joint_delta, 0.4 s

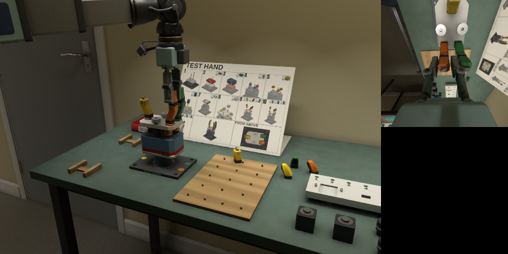R joints 38 92 90 90 0 -92 -130, 552 -396 232, -1 0 -100, 100 2 -1, 28. Torso joints 706. Base. Camera -176 -850 456, 82 45 -35, 47 -88 -2

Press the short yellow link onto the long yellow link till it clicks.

R500517500500501485510508 B500500500
